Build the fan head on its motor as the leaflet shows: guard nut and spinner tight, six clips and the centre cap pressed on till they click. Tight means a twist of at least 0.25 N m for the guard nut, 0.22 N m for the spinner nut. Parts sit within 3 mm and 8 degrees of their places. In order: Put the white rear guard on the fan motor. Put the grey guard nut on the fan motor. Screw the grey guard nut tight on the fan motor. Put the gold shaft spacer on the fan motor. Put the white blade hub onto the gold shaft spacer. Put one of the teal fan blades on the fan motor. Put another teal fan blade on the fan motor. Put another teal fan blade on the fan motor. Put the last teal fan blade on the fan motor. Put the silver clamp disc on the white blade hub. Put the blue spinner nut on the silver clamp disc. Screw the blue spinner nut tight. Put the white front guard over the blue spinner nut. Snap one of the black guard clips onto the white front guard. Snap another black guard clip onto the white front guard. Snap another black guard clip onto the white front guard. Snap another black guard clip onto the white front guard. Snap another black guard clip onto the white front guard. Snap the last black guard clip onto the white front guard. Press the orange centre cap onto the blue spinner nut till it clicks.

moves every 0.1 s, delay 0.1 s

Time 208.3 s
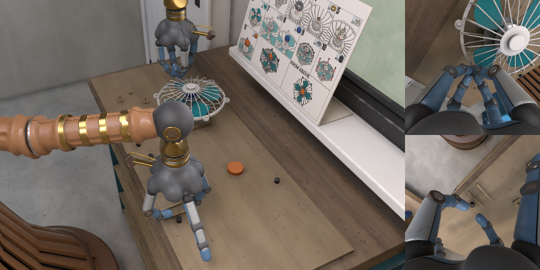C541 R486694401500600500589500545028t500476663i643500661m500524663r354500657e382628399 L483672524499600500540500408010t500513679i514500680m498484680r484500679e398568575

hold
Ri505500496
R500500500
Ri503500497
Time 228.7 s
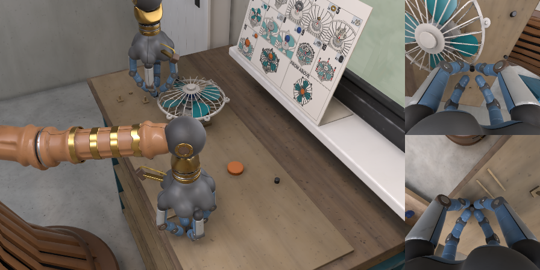C541 R492698393500600500591500542021t500478677i518500677m500518677r482500677e387629394 L466672502500600500491500400027t500522679i523500679m500476679r477500679e403562575

L500502499t500495500i494500500m500506500r506500500
L500503500t500495500i494500500m500506500r506500500
L499504500t500495499i494500499m500506499r506500499
L499504500t500495499i494500499m500506499r507500499
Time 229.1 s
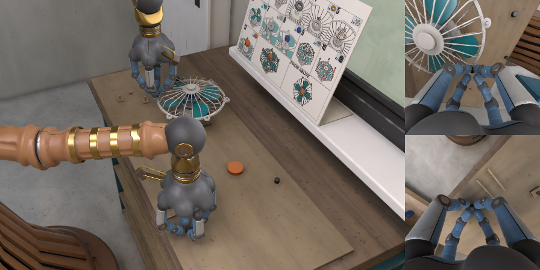C541 R492698393500600500591500542021t500478677i518500677m500518677r482500677e387629394 L466673502500600500491500400014t500516679i516500680m500483680r484500680e403562574

Lt500495500i494500499m500506499r506500499
Lt500498501i499500500m500505500r501500500
Lt500501500m500505500
Lt500497498i495500497m500504497r505500497
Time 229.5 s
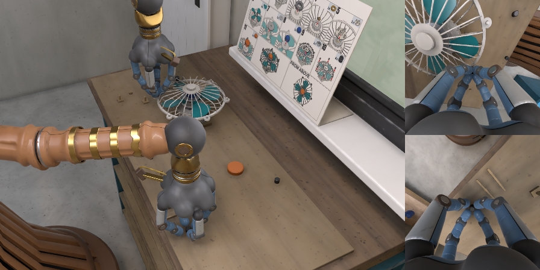C541 R492698393500600500591500542021t500478677i518500677m500518677r482500677e387629394 L466674502500600500491500400006t500513680i513500680m500487680r487500680e403563574

Rt500499502i502500502m500502502r498500502 Lt500494496i490500495m500507495r510500495
R500501499t500502502i499500502m500499502r501500502 L499501499i490499495r510500495
L499501499m500507496
R501502499t500505500i496500500m500496500r504500500 Li492499496
Rt500506500i495500500m500495500r505500500
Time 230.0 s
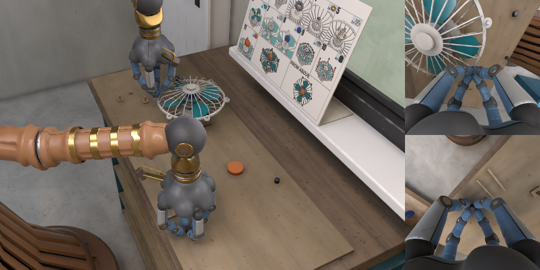C541 R492698393500600500591501542020t500478679i518500679m500518679r482500679e388629394 L466674502500600500491500400004t500512678i512500679m500489678r489500679e403563574

Rt500506499i495500500m500495500r505500500 L500501499
R501503499t500507499i495500500m500495500r505500500
Rt500508498i500500499m500500499r500500499
Rt500504499
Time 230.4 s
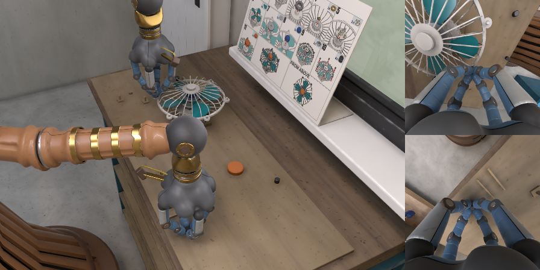C541 R492698393499600499591501542011t500484680i515499680m500514680r485499680e388629394 L466674502500600500491500400004t500512678i512500679m500489678r489500679e403563574

Rt500503498i493501497m500494497r507502497
R500502499i492501497m500492497r508501497
R500498499r508500497
R499495499i493501497m500494497
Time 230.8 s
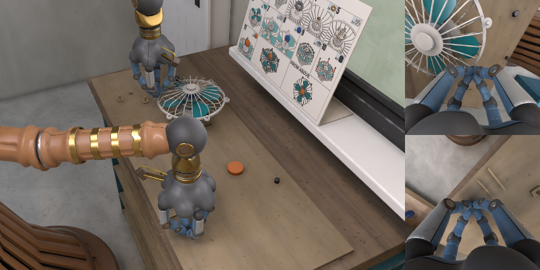C541 R492698393500600500591501542010t500484679i515499680m500514679r486500680e388629394 L466674502500600500491500400004t500512678i512500679m500489678r489500679e403563574

R499491500t500503498r506500497
R499490500
R500493500
Li493500496
